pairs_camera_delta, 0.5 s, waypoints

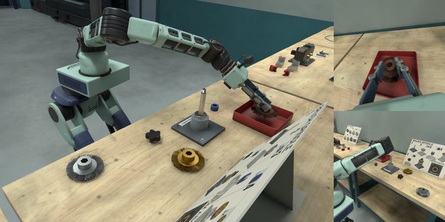R 367 -30 910, 73 68 6, -37 46 -81, 36. Base. Camera 497, 6 -86 -51

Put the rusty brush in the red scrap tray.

position x=-3 y=+29 z=+18 grip=-9
